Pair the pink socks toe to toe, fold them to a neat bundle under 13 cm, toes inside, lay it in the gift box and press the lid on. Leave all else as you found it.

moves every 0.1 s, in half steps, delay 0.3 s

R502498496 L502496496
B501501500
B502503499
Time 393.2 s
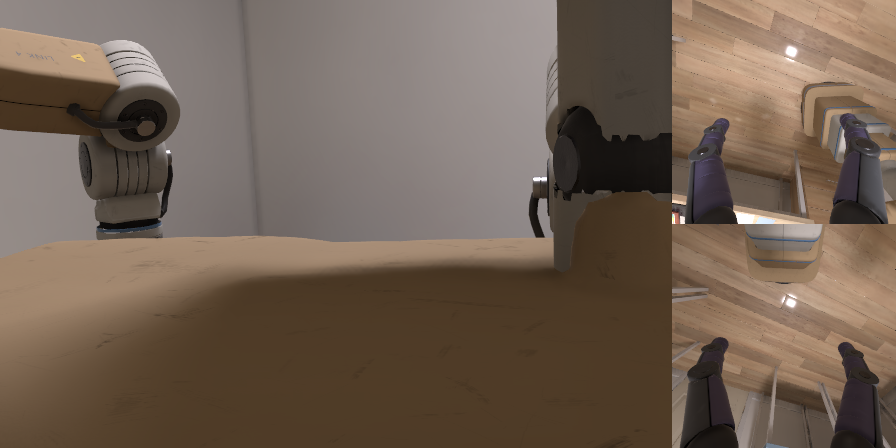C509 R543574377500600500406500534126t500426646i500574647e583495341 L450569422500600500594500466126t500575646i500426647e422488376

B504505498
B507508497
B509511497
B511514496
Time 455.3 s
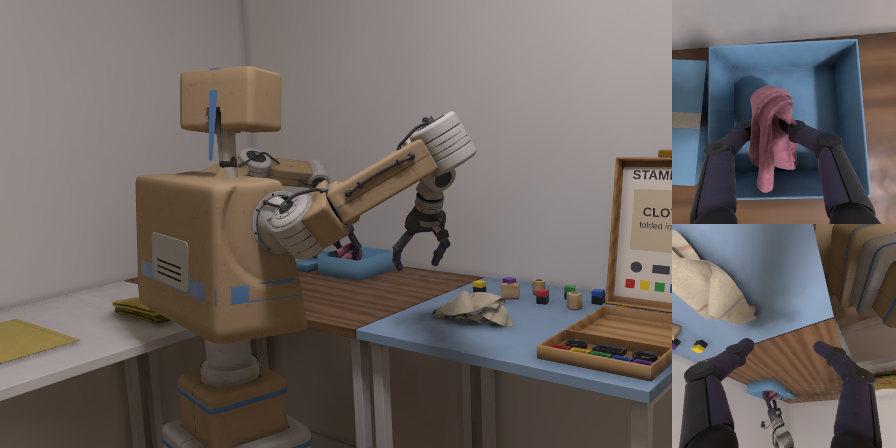C509 R540590660486591540406500467070t500457646i500543647e544519576 L506617814532588534572500431011t500501645i500474646e438541761

hold
hold
hold
hold
hold
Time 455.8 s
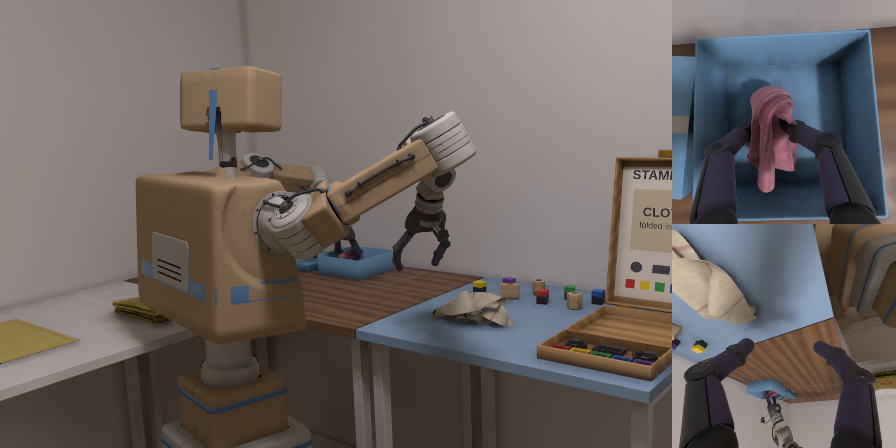C509 R540590660486591540406500467070t500457646i500543647e544519576 L507621815532588534572500431011t500501645i500474646e439544761

L498496496
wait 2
L498496496t500496498i500512497
Lt500519504i500496501
Lt500544503i500477501
Lt500546501i500470501
Lt500531498i500476499
Lt500517497
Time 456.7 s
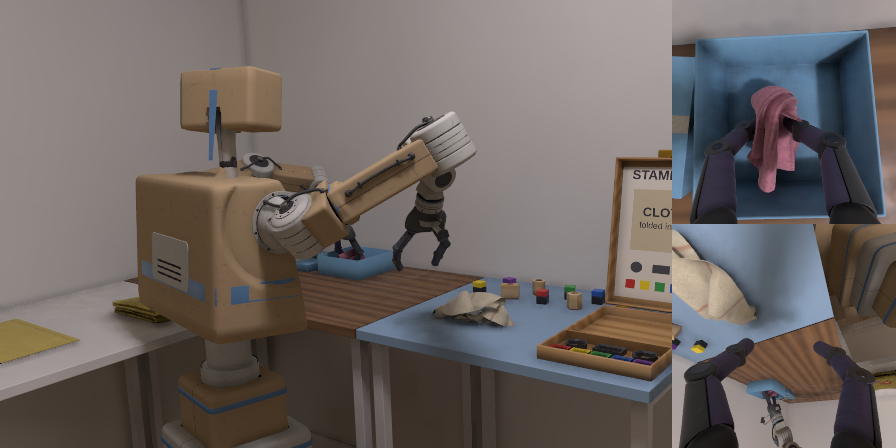C509 R540590660486591540406500467070t500457646i500543647e544519576 L507621815532588534572500431024t500513648i500472647e439544761

Li500496499
hold
hold
hold
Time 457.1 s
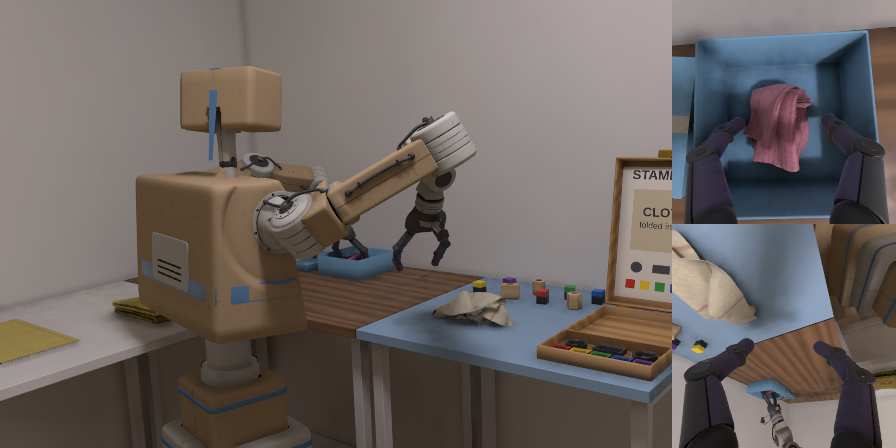C509 R540590660486591540406500467070t500457646i500543647e544519576 L507621815532588534572500431093t500554647i500445647e439544761

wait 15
L496496496
L495486494e500504504
L493470493502500498500
L489452489504500496500
L488434485506500495500
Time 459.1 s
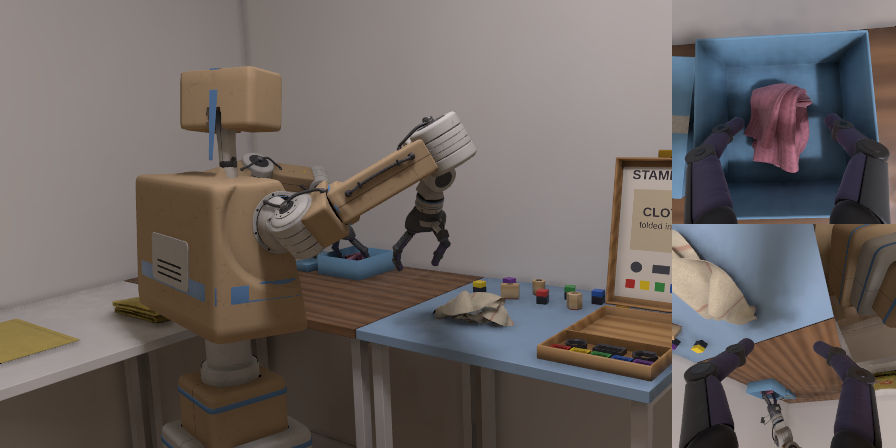C509 R540590660486591540406500467070t500457646i500543647e544519576 L507621815532588534572500431095t500557646i500444647e439544761

L483428488506500495500
L477426493506500495500
L465438510506500495500
L446456534506502495500
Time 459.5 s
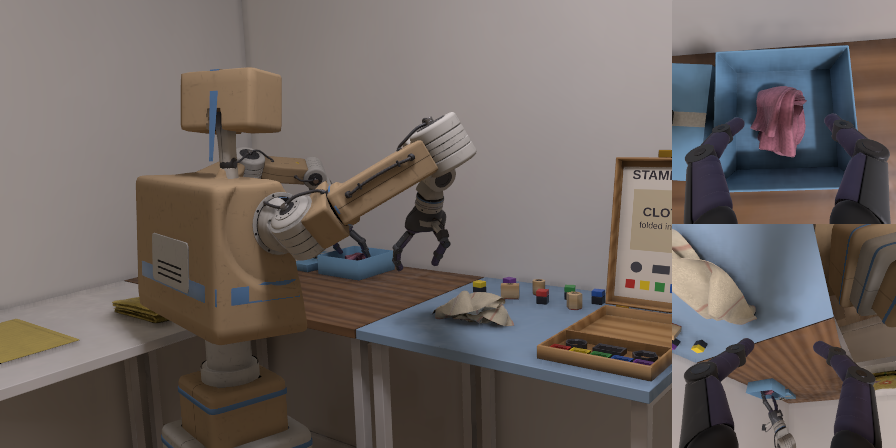C509 R540590660486591540406500467070t500457646i500543647e544519576 L506611813535586537572500431095t500557646i500444647e433538763

L426472557504506496500
L415488570504506496500
L410496577504506496500
L410496577504506496500
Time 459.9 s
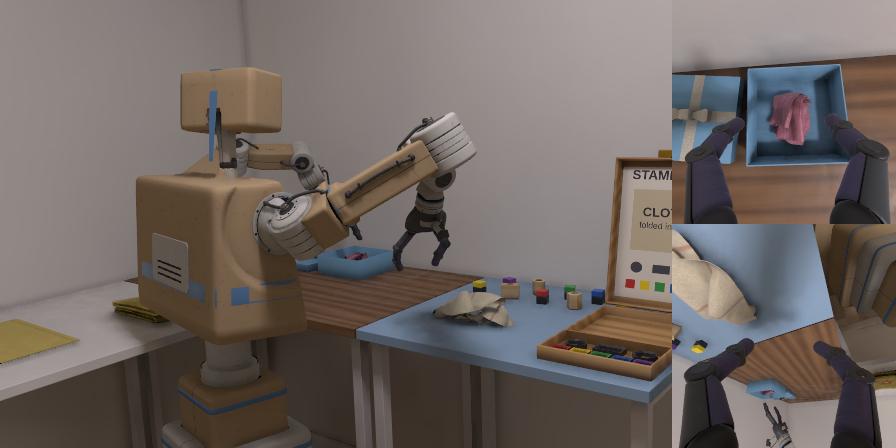C509 R540590660486591540406500467070t500457646i500543647e544520576 L498599816538583540572501431096t500557646i500444647e422532766

L416496572506506495500
L417498570
L430496558504504498500
L450496542
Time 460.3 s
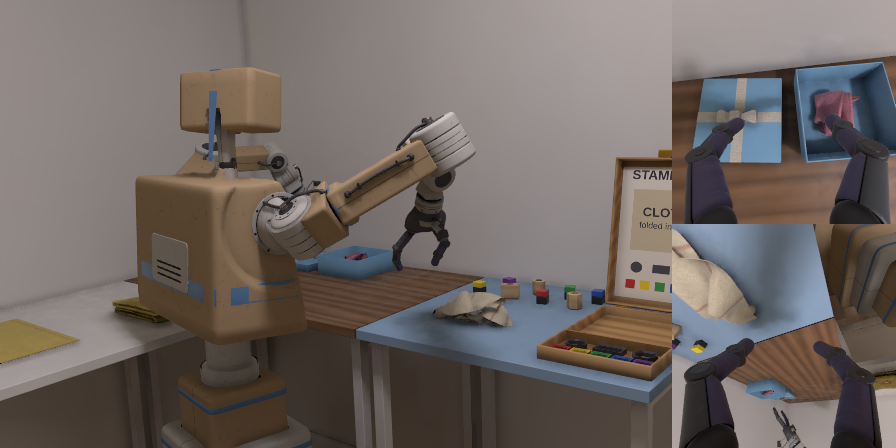C509 R540590660486591540406500467070t500457646i500543647e544520576 L480597832543581540569500427096t500557646i500444647e407534770

L470496524502502498500
L489496507
hold
hold
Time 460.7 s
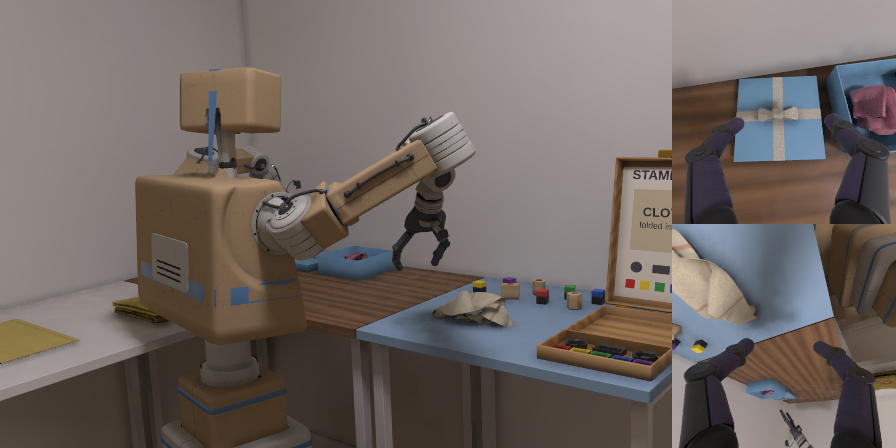C509 R540590660486591540406500467070t500457646i500543647e544520576 L466598846546579540566500425096t500557646i500444647e402537771

hold
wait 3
L512496484500498502500
L529498471
L547500454496498502500
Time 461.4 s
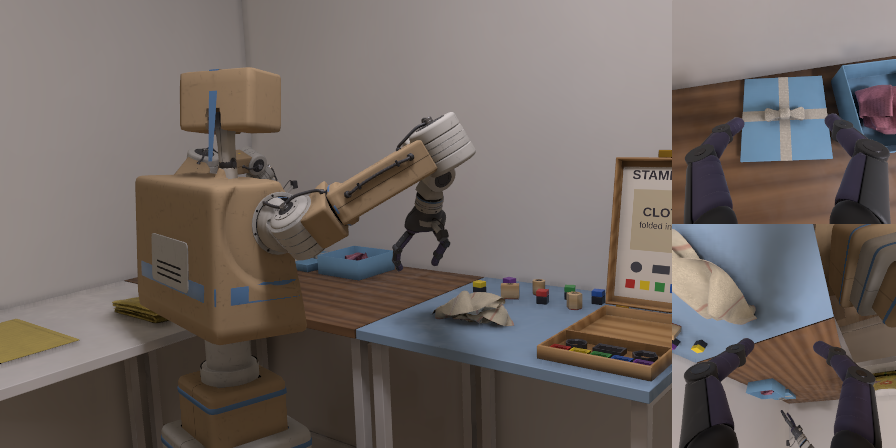C509 R540590660486591540406500467070t500457646i500543647e544520576 L465598847546579541566500425096t500557646i500444647e402538771

L560502445494496505500
L573504435495496507500
L576504429495496507500
L578504427495496507500
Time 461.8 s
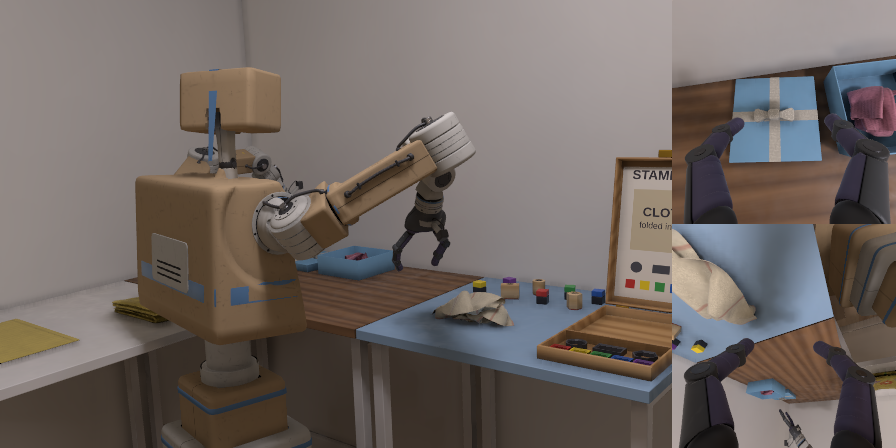C509 R540590660486591540406500467070t500457646i500543647e544520576 L470598842545580540567500426096t500557646i500444647e403537771

L578504429495496507500
L580504426493496507500
L578506429493496505500
L573504433494496505500
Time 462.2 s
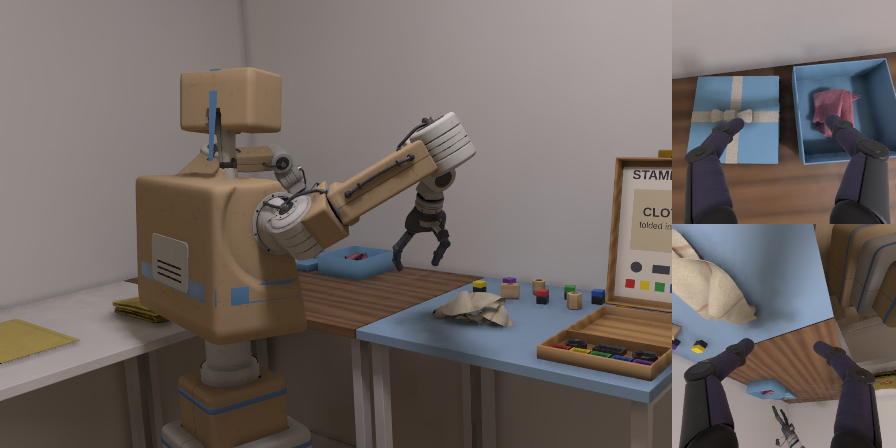C509 R540590660486591540406500467070t500457646i500543647e544520576 L486600828540583539569501428096t500557646i500444647e414535769

L564504440494496505500
L547502454496498504500
L531500468498498502500
L512498484
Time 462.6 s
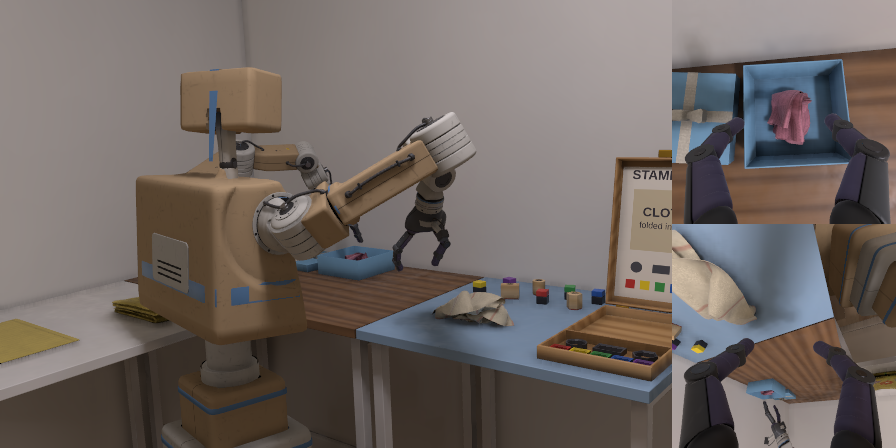C509 R540590660486591540406500467070t500457646i500543647e544519576 L503602813535587536572500430096t500557646i500444647e430534763

hold
L498498498
hold
hold
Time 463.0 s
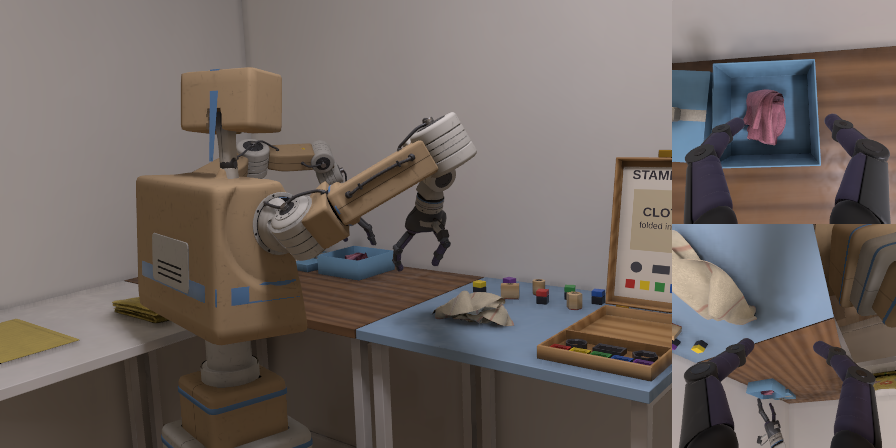C509 R540590660486591540406500467070t500457646i500543647e544519576 L511602806532588535573500431096t500557646i500444647e438534759

hold
L496496498
L494498499
hold
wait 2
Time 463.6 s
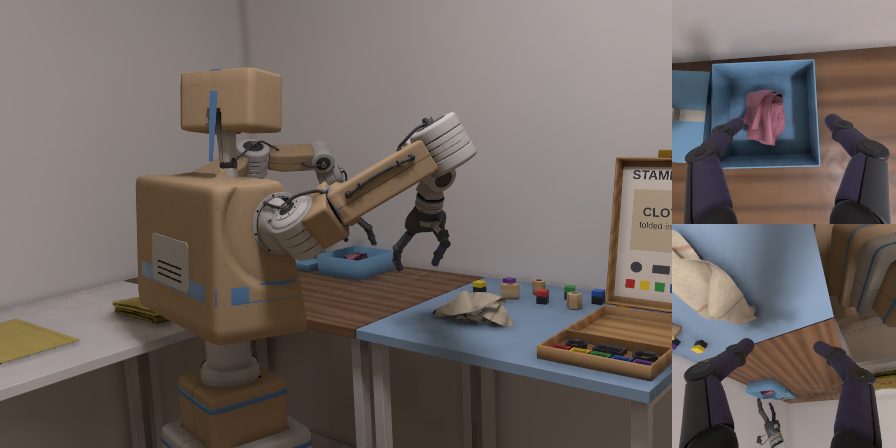C509 R540590660486591540406500467070t500457646i500543647e544520576 L511602806532588535573500431096t500557646i500444647e439534759

L493500507t500486500i500512500
L488502516
L484504518i500512500
L484504518i500512500
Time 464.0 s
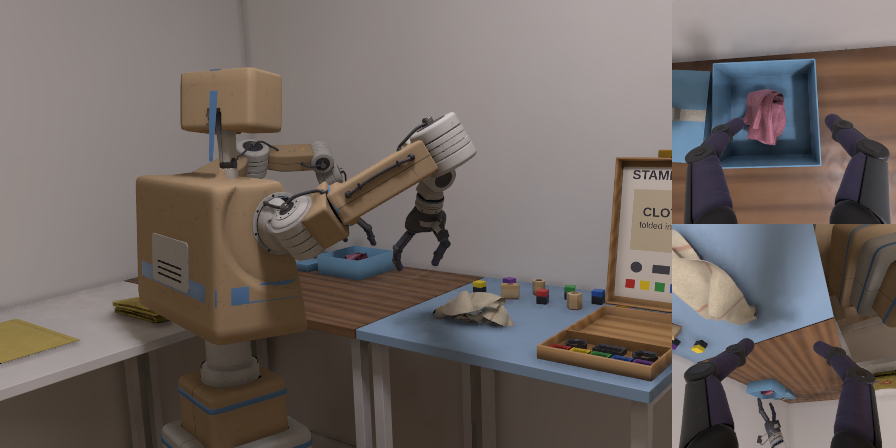C509 R540590660486591540406500467070t500457646i500543647e544520576 L510603807533588535573500431095t500556646i500445647e438534759

L484504518t500498500i500512500
L486504520500500500500t500496500i500512500
L486504520t500491500i500512500
L486504518t500488500i500512500
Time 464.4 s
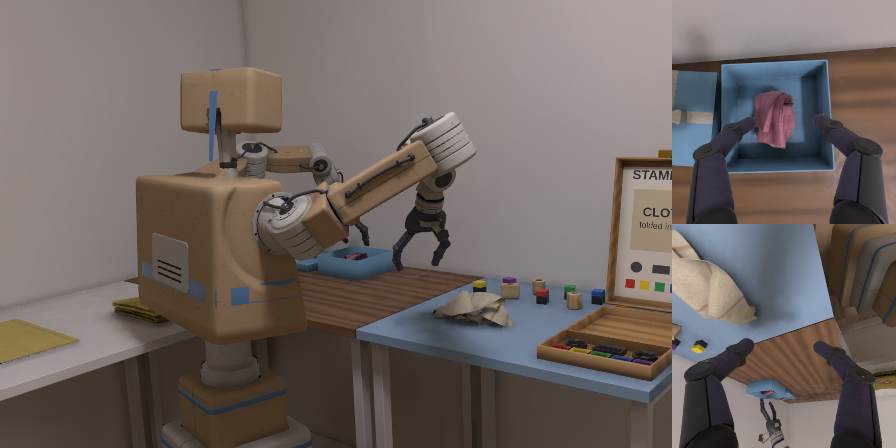C509 R540590660486591540406500467070t500457646i500543647e544520576 L508604811532588535573500431065t500543646i500461647e437535760

L484504518t500488500i500512500
L486506516t500488500i500512500
L488512516t500488500i500505500
L487518514t500488500i500505500
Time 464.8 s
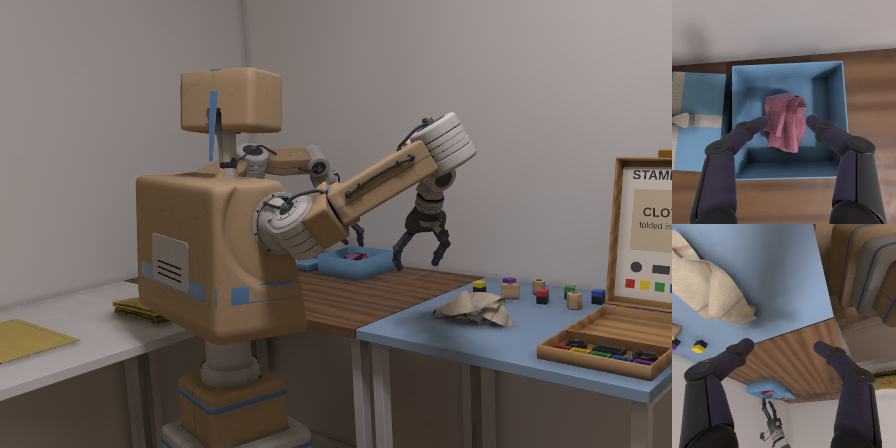C509 R540590660486591540406500467070t500457646i500543647e544520576 L505606816532588535573500431040t500532646i500475647e437537761

L491528509t500498499i500505499
L494534505t500496498i500512497
L502532498t500497499i500503499
L507526491t500493499i500505498
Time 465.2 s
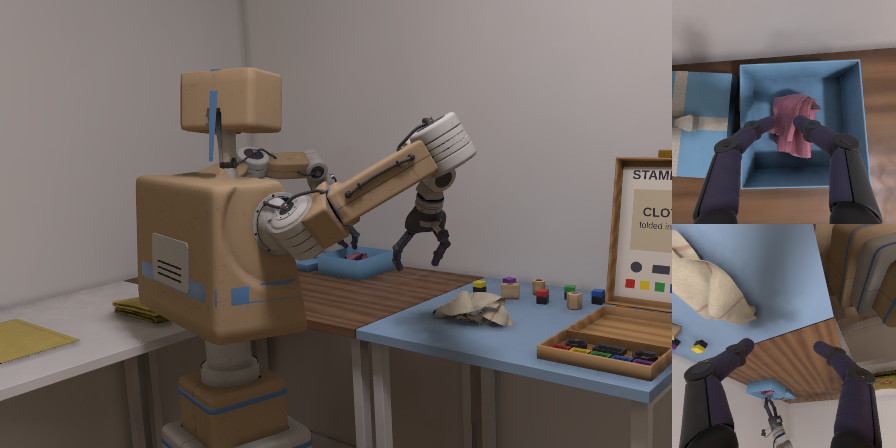C509 R540590660486591540406500467070t500457646i500543647e544520576 L503609820532588535573500431017t500517646i500484647e437539761

L510516485t500499501i500496501
L514512480t500501500i500503500
L516510480t500502501i500496502
L514510482
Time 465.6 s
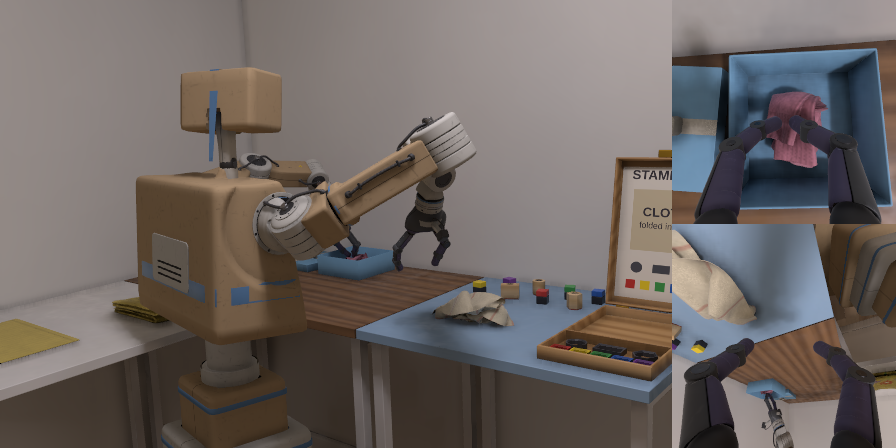C509 R540590660486591540406500467070t500457646i500543647e544520576 L504616820532588535573500431006t500513645i500491645e438544762

L512510483t500500501i500496501
L510510483
L508510485
L507508487
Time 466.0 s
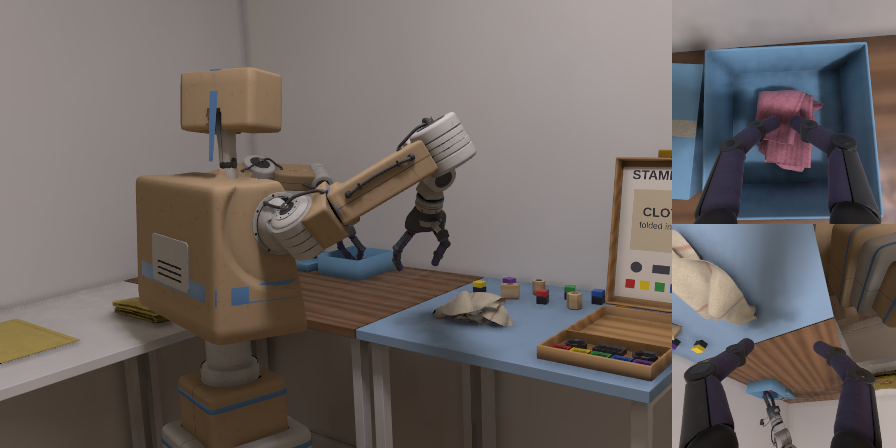C509 R540590660486591540406500467070t500457646i500543647e544520576 L508619816532588535573500431010t500515646i500488646e440545760

L505500489
L501492492
L499478490
L499466488
